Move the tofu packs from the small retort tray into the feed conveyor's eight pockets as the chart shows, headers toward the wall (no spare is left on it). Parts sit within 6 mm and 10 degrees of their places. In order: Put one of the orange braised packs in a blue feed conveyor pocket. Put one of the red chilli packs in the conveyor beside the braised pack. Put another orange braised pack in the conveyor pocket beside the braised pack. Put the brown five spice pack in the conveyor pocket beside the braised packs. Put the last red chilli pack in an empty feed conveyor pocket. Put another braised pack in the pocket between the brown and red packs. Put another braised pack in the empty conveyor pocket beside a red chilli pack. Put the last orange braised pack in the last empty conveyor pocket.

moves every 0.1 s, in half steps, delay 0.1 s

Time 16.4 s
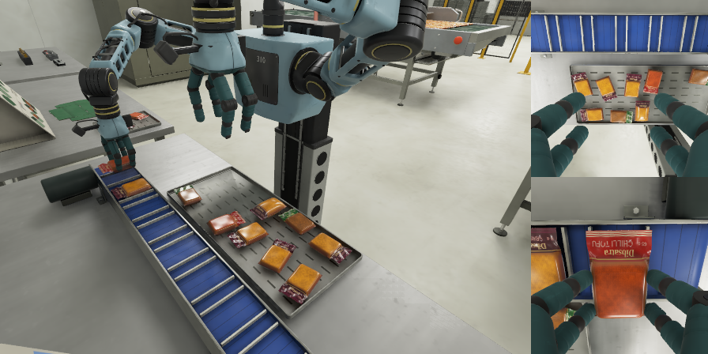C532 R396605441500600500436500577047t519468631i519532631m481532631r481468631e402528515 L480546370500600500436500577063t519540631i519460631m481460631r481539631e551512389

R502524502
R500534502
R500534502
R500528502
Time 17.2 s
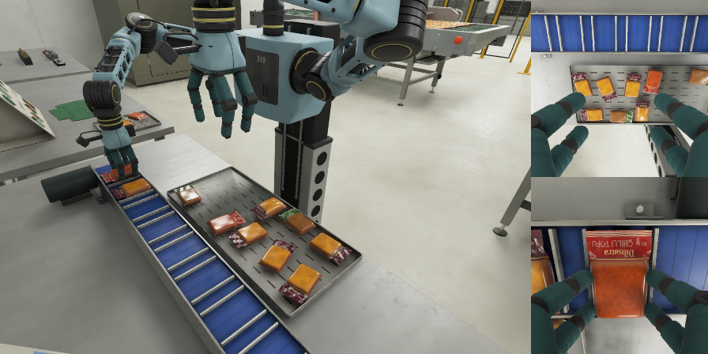C532 R396613441500600501435500576047t519468631i519532631m481532631r481468631e401531513 L480546370500600500436500577063t519540631i519460631m481460631r481539631e551512389

hold
R500498502
Rt500508499i500488498m500488498r500512498 L501502504t500499500i500502500m500502500r500498500
R500500502t500503500i500496500m500496500r500504500 L507518505i500501500m500501500r500499500
Rt500499500i500501500m500501500r500499500 L515542505500496498500
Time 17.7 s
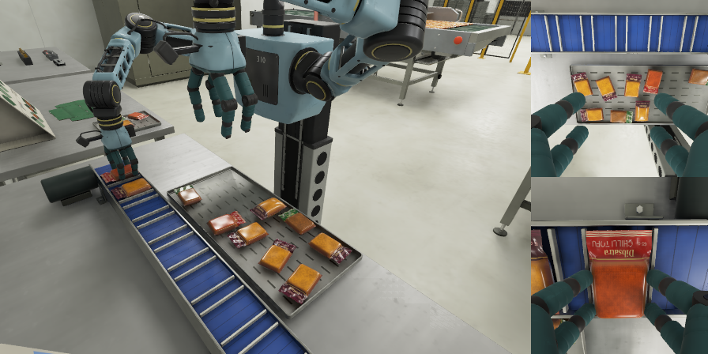C532 R396613441500600500435500576048t519468631i519532631m481532631r481468631e401531513 L480546370500600500436500577063t519540631i519461631m481461631r481539631e551512389

Rt500497500i500503500m500503500r500497500 L530578508500490498500e536550485
R502496502t500495500i500505500m500505500r500495500e503496495 L543610510500484498500e551572482
R502488502t500493500i500507500m500507500r500493500 L549632511500480500500e562588484
R502478502t500495500i500505500m500505500 L553638510500480500500e563594490
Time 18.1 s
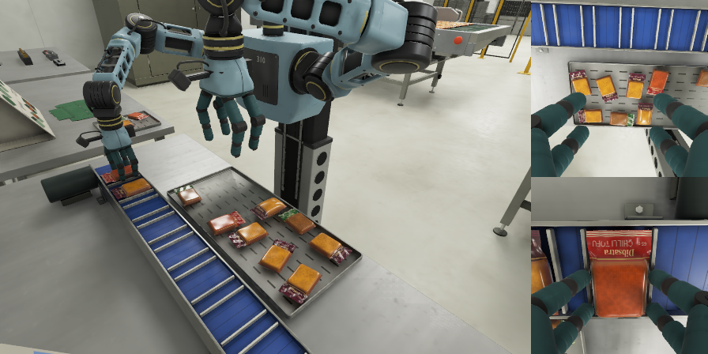C532 R396613441500600500435500576052t519466631i519535631m481535631r481466631e401532513 L483555371500600500433500575062t519539631i519461631m481461631r481539631e557520387

R499460506r500497500 L553640512500480500500e558594497
R494442511 L552640514500480500500e558596505
R482428522 L552640514500478500500
R472426532 L552640514500478500500
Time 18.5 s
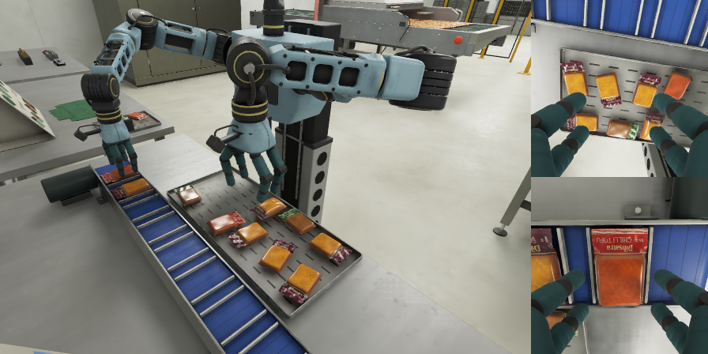C532 R396608441500600500435500576063t519460631i519540631m481540631r481461631e402528514 L492579372500600500425500566062t519539631i519461631m481461631r481539631e567536386

R467436537500502500500 L549632513500480500500
R469450537 L545622511498482500500
R475466527500500500500 L536604509498484500500
R483478520 L526586509498488500500
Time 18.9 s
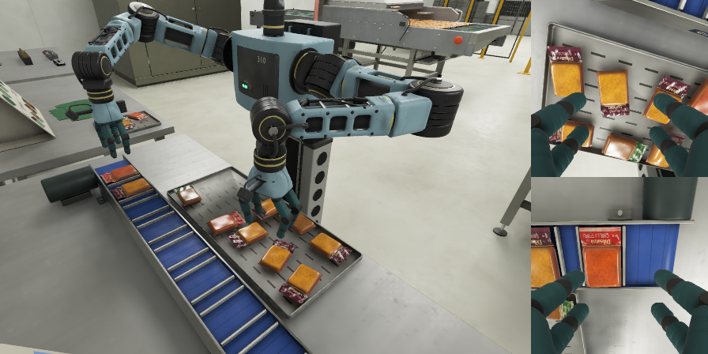C532 R391596447500600500436500577063t519460631i519540631m481540631r481461631e401524521 L501605373500600500417500555062t519539631i519461631m481461631r481539631e576548389

R492488510 L515560505500492500500
R497494507 L509540504
hold
L503506504
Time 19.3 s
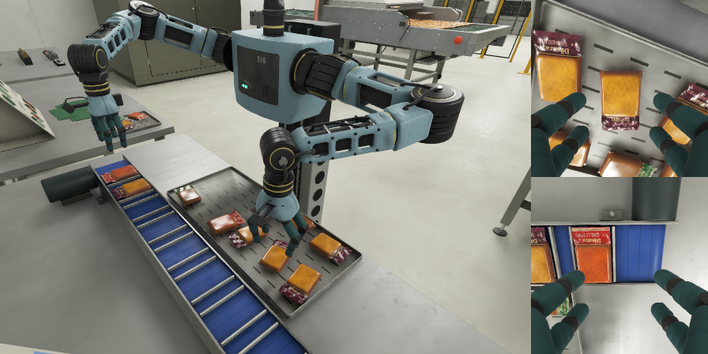C532 R389593449500600500436500577063t519460631i519540631m481540631r481461631e401523524 L505618374500600500413500550062t519539631i519461631m481461631r481539631e578550391

hold
hold
hold
L496516501
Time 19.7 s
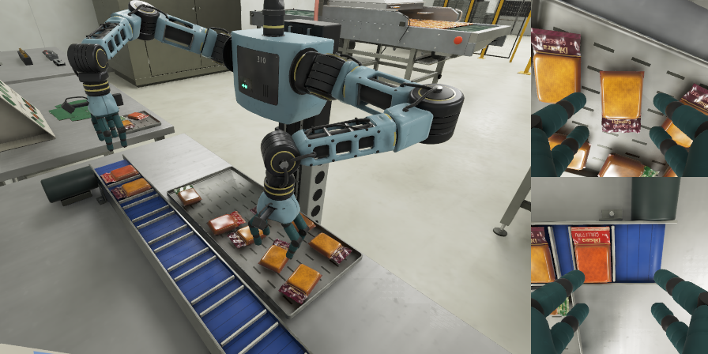C532 R389593449500600500436500577063t519460631i519540631m481540631r481461631e401523524 L505619374500600500413500550062t519539631i519461631m481461631r481539631e578551391

L494534499
L496548501
L498548500
L500538502
